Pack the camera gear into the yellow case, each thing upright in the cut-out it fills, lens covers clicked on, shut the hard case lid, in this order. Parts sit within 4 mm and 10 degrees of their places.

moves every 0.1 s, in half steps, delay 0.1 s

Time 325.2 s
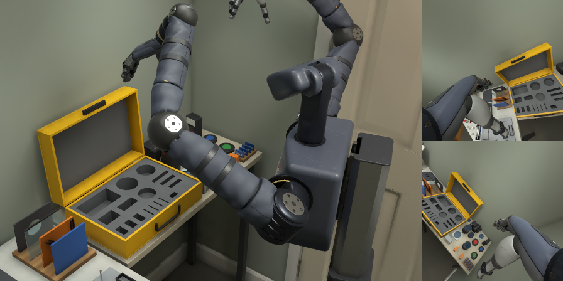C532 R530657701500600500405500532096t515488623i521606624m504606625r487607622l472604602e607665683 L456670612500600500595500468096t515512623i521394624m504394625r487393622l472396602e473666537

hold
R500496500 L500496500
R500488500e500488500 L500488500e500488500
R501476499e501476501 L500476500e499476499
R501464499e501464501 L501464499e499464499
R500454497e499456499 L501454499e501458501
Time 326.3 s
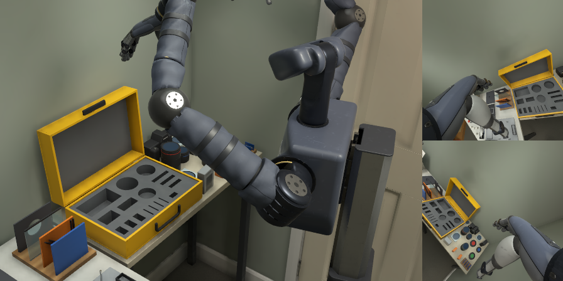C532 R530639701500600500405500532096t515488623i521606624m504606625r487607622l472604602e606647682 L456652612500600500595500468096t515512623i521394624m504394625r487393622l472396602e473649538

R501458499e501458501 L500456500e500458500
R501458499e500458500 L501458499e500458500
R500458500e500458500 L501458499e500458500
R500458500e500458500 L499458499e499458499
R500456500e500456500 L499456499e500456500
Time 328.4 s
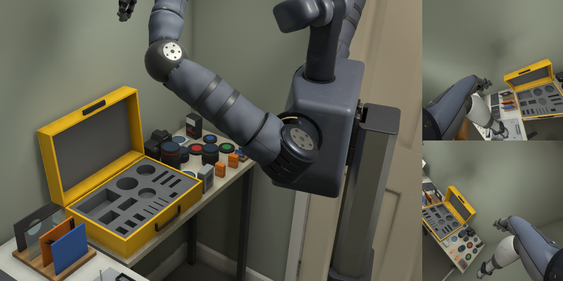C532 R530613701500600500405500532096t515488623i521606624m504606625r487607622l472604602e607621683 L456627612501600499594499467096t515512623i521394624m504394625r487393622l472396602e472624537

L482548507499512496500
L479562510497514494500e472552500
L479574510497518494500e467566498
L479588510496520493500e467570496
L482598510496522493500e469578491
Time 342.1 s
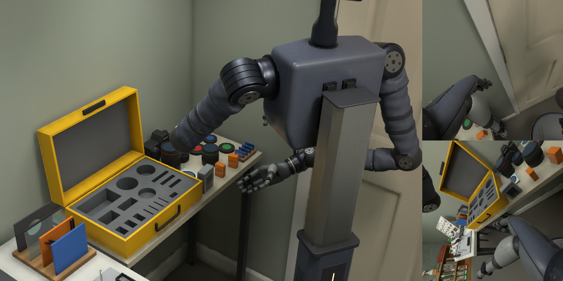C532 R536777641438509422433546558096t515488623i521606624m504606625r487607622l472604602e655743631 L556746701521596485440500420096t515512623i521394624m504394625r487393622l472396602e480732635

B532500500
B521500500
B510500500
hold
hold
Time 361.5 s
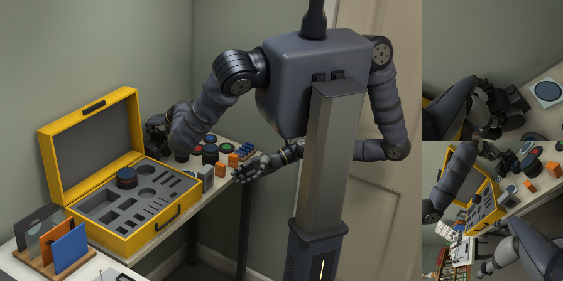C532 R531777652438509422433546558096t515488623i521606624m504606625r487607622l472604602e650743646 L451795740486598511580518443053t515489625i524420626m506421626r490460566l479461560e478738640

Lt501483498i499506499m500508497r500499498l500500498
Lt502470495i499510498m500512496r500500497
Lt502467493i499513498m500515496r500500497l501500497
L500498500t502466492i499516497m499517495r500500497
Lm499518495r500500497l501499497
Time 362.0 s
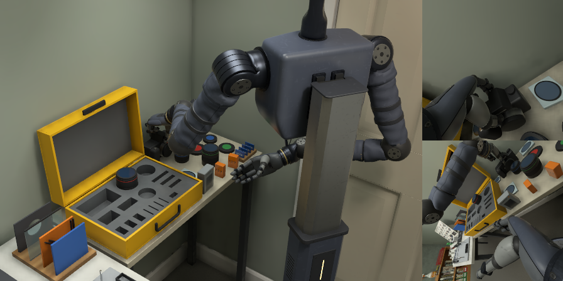C532 R531777652438509422433546558096t515488623i521606624m504606625r487607622l472604602e650743646 L451795740486598511580517442051t515487624i524421626m507421625r490460562l479461557e478738640

Lr500500497
Lt503467492r500500497l500500498
L500488500r500499497l500500498
L501468499
L504442490r500499498l500499498
L513418473e475494469
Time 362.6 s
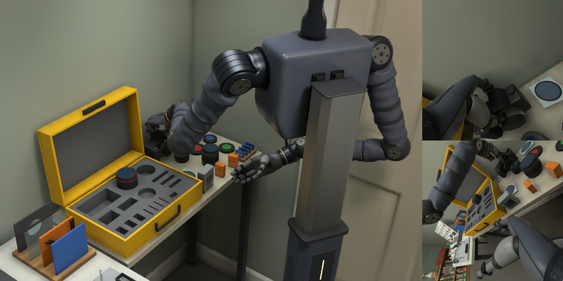C532 R531777652438509422433546558096t515488623i521606624m504606625r487607622l472604602e650743646 L451791740486598511580517443051t516487625i524422625m506422626r490459558l479460553e477738638

L523406452
L533412437t501466492r499499499l500499499
L534428424497500500500
L530436420
L517438418497500500500e475490438
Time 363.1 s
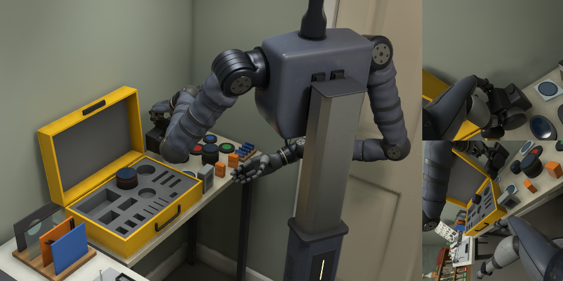C532 R531777652438509422433546558096t515488623i521606624m504606625r487607622l472604602e650743646 L457773726486598511580518443051t516487625i524422625m506422626r490458556l478458551e472737627

L503438415e468482433
L483440415497500500500e462472431
L464446418496500499500e457462430
L447452423e454452428
L435458426496500501500e454442425
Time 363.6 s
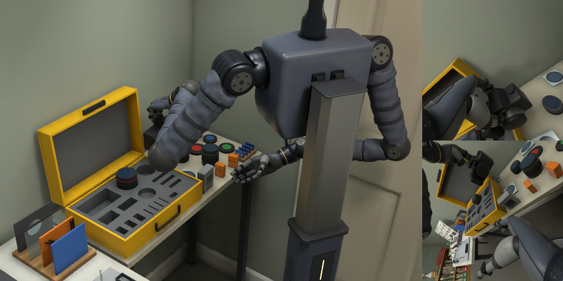C532 R531777652438509422433546558096t515488623i521606624m504606625r487607622l472604602e650743646 L454757702486599509580516442051t516487625i524422625m506422626r490458556l478458551e461729604

L431466428496500501500e458434421
L430472426e465428419
L430478426497500500500e475426418
L431484425496500501500e488430419
L434490422e505442422
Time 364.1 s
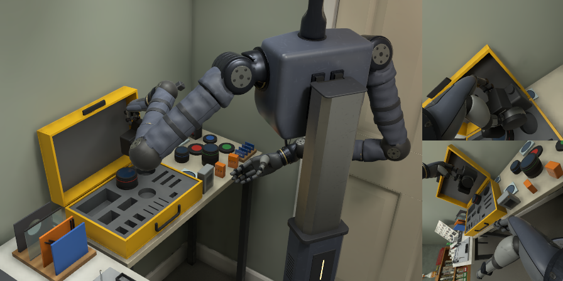C532 R531777652438509422433546558096t515488623i521606624m504606625r487607622l472604602e650743646 L435751683486599506580515441051t516487625i524422625m506422626r490458556l478458551e454710582

L437496419e523458424
L440502419497500503500e534470429
L442508416496500501500e543480438
L445518416e544486445
L448528416497498503500
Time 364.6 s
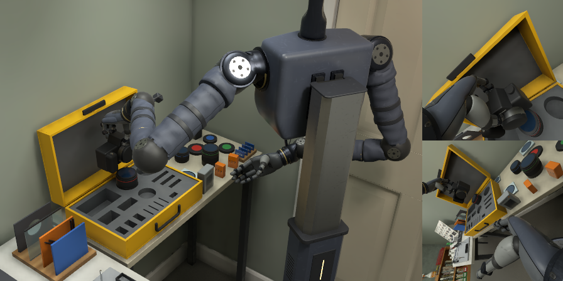C532 R531777652438509422433546558096t515488623i521606624m504606625r487607622l472604602e650743646 L419753661486599504579513441051t516487625i524422625m506422626r490458556l478458551e463703564

L455540421497498503500e551512464
L464552426t500466492r500499499e548518475
L473558439497500500500
L483556460
L492544480
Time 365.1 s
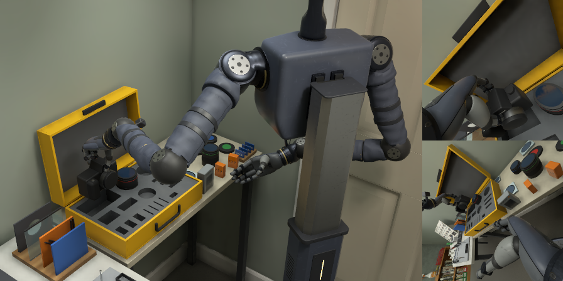C532 R531777652438509422433546558096t515488623i521606624m504606625r487607622l472604602e650743646 L408767642486599502580513441051t515487625i524422625m506422626r490457556l478458551e473705557

L499530493
L503514500
L504504499
L503496500
hold
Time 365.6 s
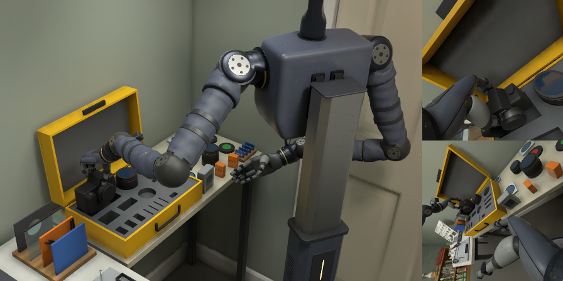C532 R531777652438509422433546558096t515488623i521606624m504606625r487607622l472604602e650743646 L407774640486599502580513441050t515487625i524422625m506422626r490457556l478458551e474708558

hold
hold
hold
L504492501
hold
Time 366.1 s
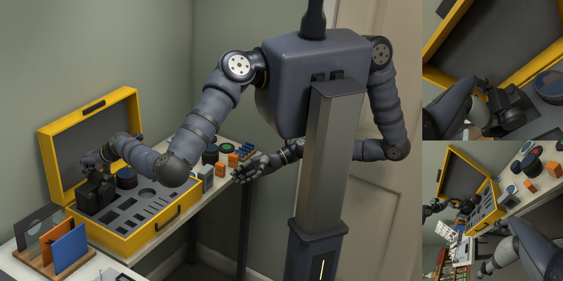C532 R531777652438509422433546558096t515488623i521606624m504606625r487607622l472604602e650743646 L407774640486599502580513441050t514487625i524422625m506422626r490457556l478458551e474708558

L503492500
hold
hold
hold
L503496503499500504500t503466492
L503498506496498507500
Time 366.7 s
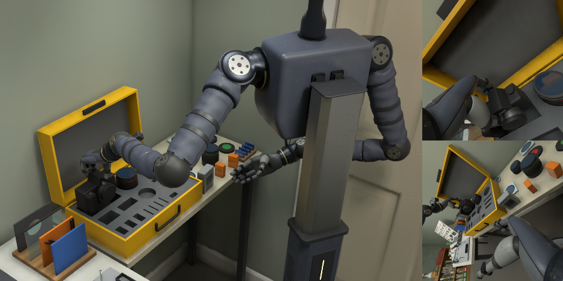C532 R531777652438509422433546558096t515488623i521606624m504606625r487607622l472604602e650743646 L407774640485599502580513441051t515487625i524422625m506422626r490457556l478458551e475709558

L503502503
L503504500
L503506500
L501504501
L503506500
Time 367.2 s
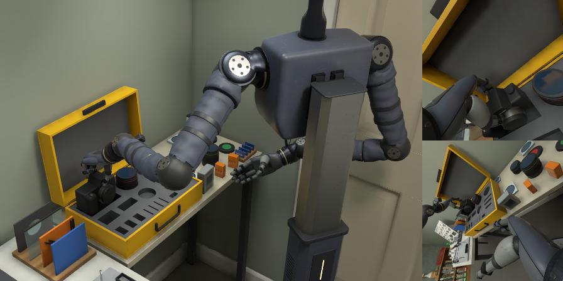C532 R531777652438509422433546558096t515488623i521606624m504606625r487607622l472604602e650743646 L407776641483598500580514441051t515487625i524422625m506422626r490457556l478458551e476711560

L504508501
L504510501
L504494501
hold
hold
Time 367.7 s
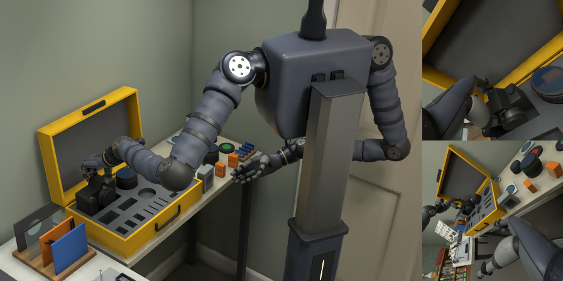C532 R531777652438509422433546558096t515488623i521606624m504606625r487607622l472604602e650743646 L407777641483599500580514441051t515487625i524422625m506422626r490457556l478458551e476712560

hold
hold
L501494501
hold
L504498501
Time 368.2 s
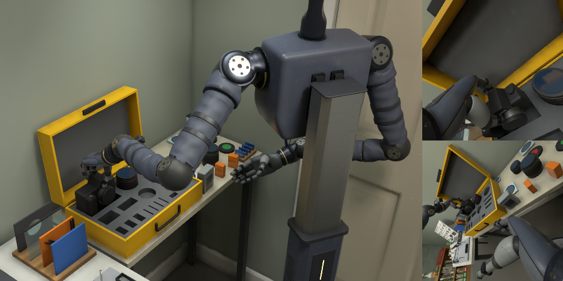C532 R531777652438509422433546558096t515488623i521606624m504606625r487607622l472604602e650743646 L407777641483599500580514441051t515487625i524422625m506422626r490457556l478458551e476712560

L504504501
L503508500
L503506500
L503504500
L503504500
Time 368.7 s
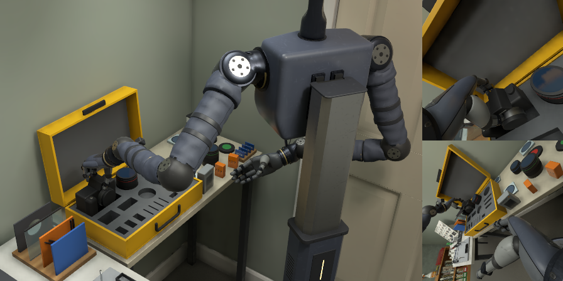C532 R531777652438509422433546558096t515488623i521606624m504606625r487607622l472604602e650743646 L407779641483599500580514441051t515487625i524422625m506422626r490457556l478458551e477713560

L503506500499500501500
L503506500
L501506501
L501504501
L503504500
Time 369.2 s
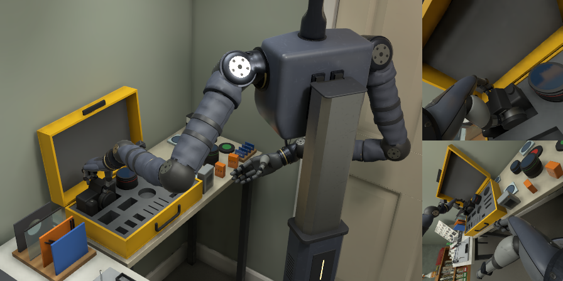C532 R531777652438509422433546558096t515488623i521606624m504606625r487607622l472604602e650743646 L407782641482598499580514441051t515487625i524422625m506422626r490457556l478458551e477715561

L503506500
L503506500
L503506500
L503506500
L501506501
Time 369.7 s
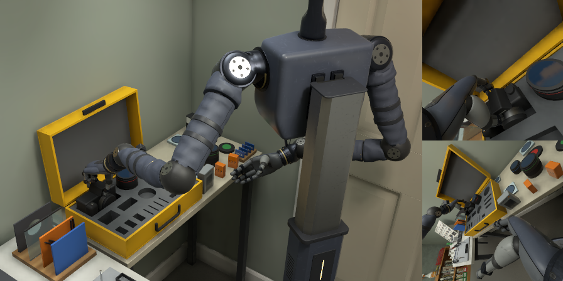C532 R531777652438509422433546558096t515488623i521606624m504606625r487607622l472604602e650743646 L408786641482598499580514441051t515487625i524422625m506422626r490457556l478458551e478717563

L501504501
L503504500
L503504500
L503502500
L503500500
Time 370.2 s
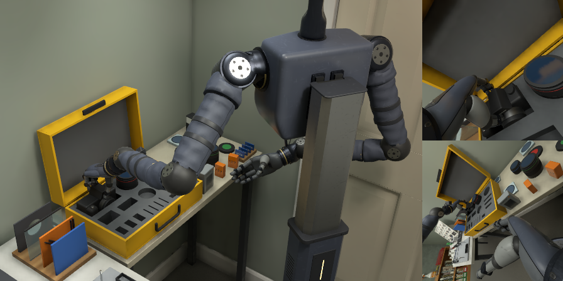C532 R531777652438509422433546558096t515488623i521606624m504606625r487607622l472604602e650743646 L407788641482598499580514441051t515487625i524422625m506422626r490457556l478458551e479718564

hold
hold
L500498500t501479496i499509499m500511497
Lt500496500i500502500m500502500
L503496500t500501500i500499500m500499500
Lt500502500i500497500m500497500
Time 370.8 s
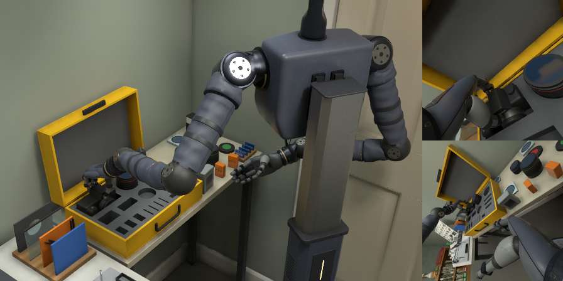C532 R531777652438509422433546558096t515488623i521606624m504606625r487607622l472604602e650743646 L407789641482598499580514441052t515488625i524422625m506421626r490457556l478458551e478718564

L501496499t500503500i500496500m500497500
L503492500t500506500i500494500m500494500r500501501l500501501
L507480504t500511499i500487500m500487499r500503503l500500503
L514470511500504500500t500510499m500488499r500502506l501502505
L539470534500512497500t500506500r500501504l500501503
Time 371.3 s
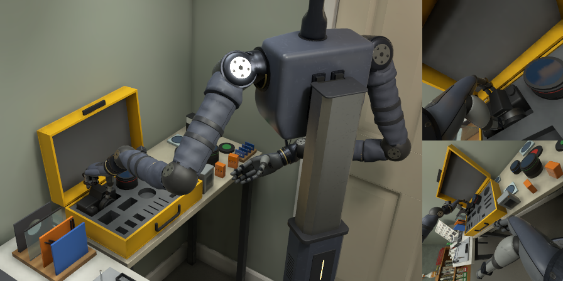C532 R531777652438509422433546558096t515488623i521606624m504606625r487607622l472604602e650743646 L409785642482598500579514441073t515498624i524410626m506410626r490460558l478459553e478717562

L565476560499522493500r500500503l501502504e479484501
L579484571497526491500i500499500r500499504e472486508
L582490574499528490500r500500504l501501503
L582494574500530492500r500499503
L580494573500532492500r500500502l500500501
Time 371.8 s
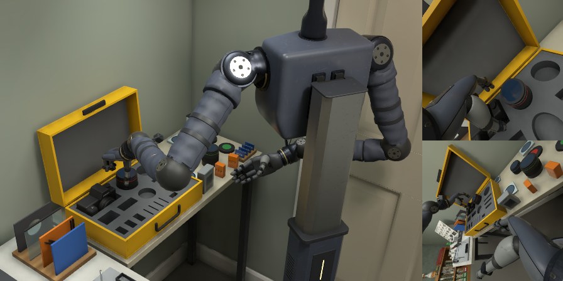C532 R531777652438509422433546558096t515488623i521606624m504606625r487607622l472604602e650743646 L427781658488599502566509425082t515502624i524405625m506405625r490460565l479461559e472715565

L580496573499532490500l500500501
L580498573499532490500
L580500575500532489500
L580500575500532489500
L579502574499534490500
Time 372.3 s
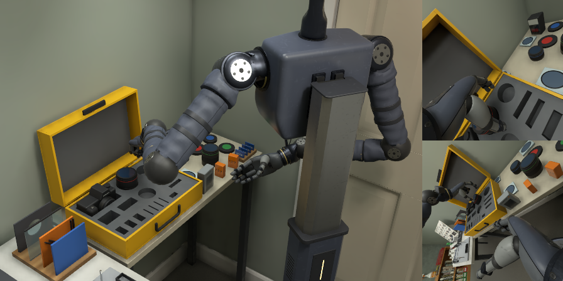C532 R531777652438509422433546558096t515488623i521606624m504606625r487607622l472604602e650743646 L449780678498600503541503409082t515502625i524405625m506405625r490460566l479461560e463718577

L580504573500534489500
L579504574500534489500
L580506575500534489500
L580508575500534489500
L580510575500534489500
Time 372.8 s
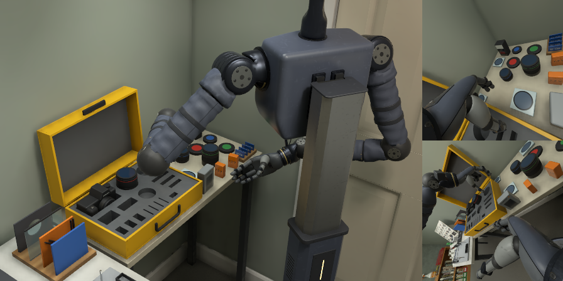C532 R531777652438509422433546559096t515488623i521606624m504606625r487607622l472604602e650743646 L471782698507600501511500401082t515502625i524405625m506405625r490460566l479461560e459725596

L580510575499536490500
L580512575499536490500
L579518574500534489500
L576522571500532489500
L563524561500528492500
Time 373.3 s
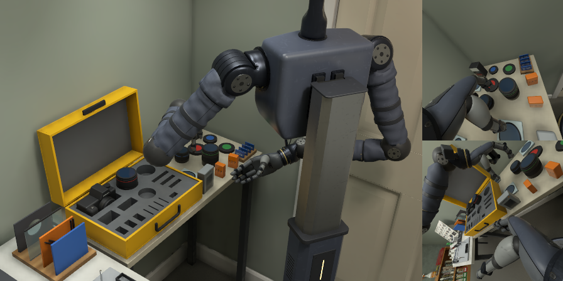C532 R531777652438509422433546558096t515488623i521606624m504606625r487607622l472604602e650743646 L491785715515599496481499402082t515502625i524405625m506405625r490460566l479461560e462731616

L548526546500522494500
L530526527501514496500
L515520513
L504512504501502499500
L501504501
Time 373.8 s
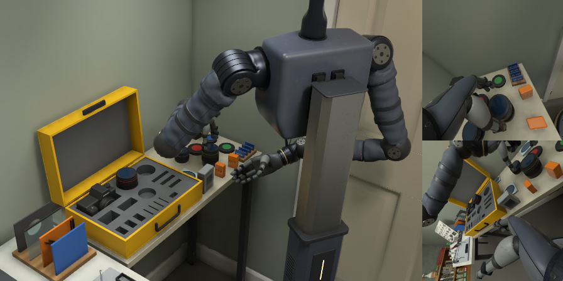C532 R531777652438509422433546558096t515488623i521606624m504606625r487607622l472604602e650743646 L502792726519598493464500407082t515502625i524405625m506405625r490460566l479461560e468734630

hold
hold
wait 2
L499502499
L497502497
hold
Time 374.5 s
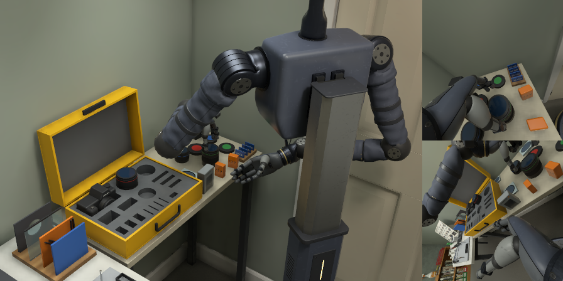C532 R531777652438509422433546558096t515488623i521606624m504606625r487607622l472604602e650743646 L502792726520598493464500407082t515502625i524405625m506405625r490460566l479461560e468734631

hold
hold
L500508500
L500516500499500501500
L500532500
L500542500
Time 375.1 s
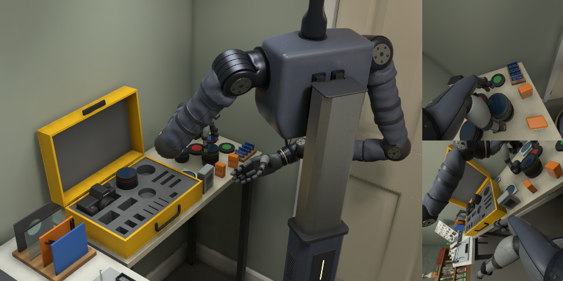C532 R531777652438509422433546558096t515488623i521606624m504606625r487607622l472604602e650743646 L502795726519598492464500407082t515502625i524405625m506405625r490460566l479461560e469735631

L500534500
L500516500
L500504500500500500500
hold
hold
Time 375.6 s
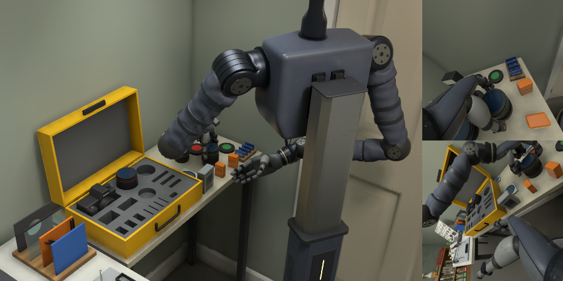C532 R531777652438509422433546558096t515488623i521606624m504606625r487607622l472604602e650743646 L502801726519598492464500407082t515502625i524405625m506405625r490460566l479461560e471735632

hold
L500498500t500492500i500508500m500509500
Lt500489500i500512500m500512500
L500498500t500489500i500511500m500512500
Lt500490500i500512500m500512500
Lt500496500i500502500m500502500
L500496500t501483499i499506500m500506499r500500498l500499498
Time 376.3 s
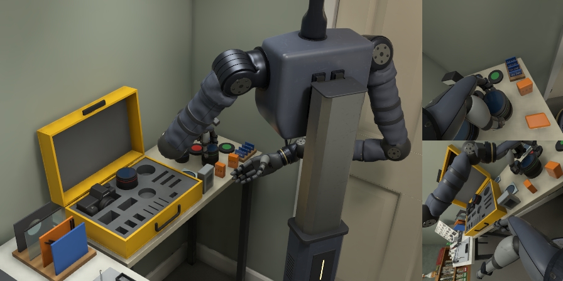C532 R531777652438509422433546558096t515488623i521606624m504606625r487607622l472604602e650743646 L502800726519598492464500407062t515493625i524416626m506417625r490460566l479461560e471735632

L499480499t502470496i498511499m500510497r500500497l501500497
L493458496t502467495i498514499m500514497l501499497
L472438483t503467494i499517498m500517496r500500497l501499497
L452426469i499518498r500500497
L435432454l500500498
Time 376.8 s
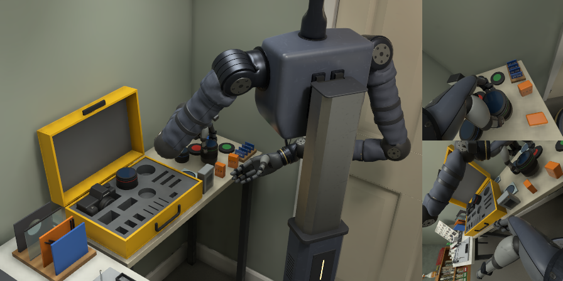C532 R532777652438509422433546558096t515488623i521606624m504606625r487607622l472604602e650743646 L498791723519598492464499407059t515491625i524416626m506416625r490460562l479460556e464732627

L427446449r500500497l500500498
L420460444
L418466443m499517496r500499497l500499498
L417474442
L417480442
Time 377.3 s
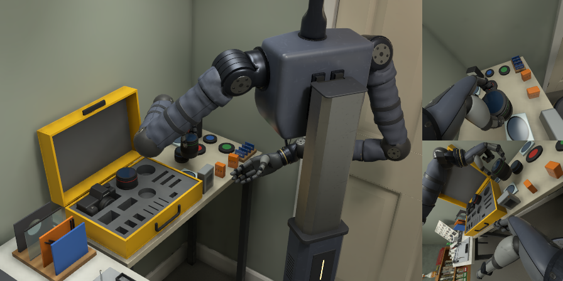C532 R531777652438509422433546558096t515488623i521606624m504606625r487607622l472604602e650743646 L478779709519598492464500407059t515491625i524416626m506417625r490459558l479459553e451720611

L415484443r500499498l500499498
L414488442
L414494442
L417500444r499499499
L427504454
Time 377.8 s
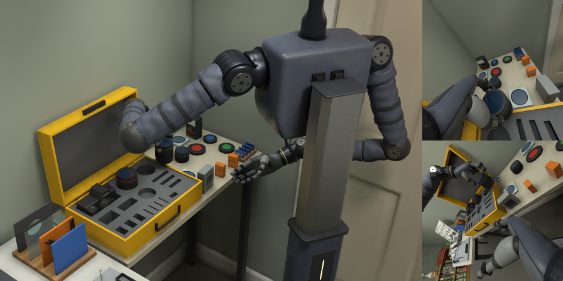C532 R531777652438509422433546558096t515488623i521606624m504606625r487607622l472604602e650743646 L457776695519598493464500407059t515491625i524416626m506417625r490458556l478458551e446710601

L444506466
L463508477
L480510486
L492506494
L497502500
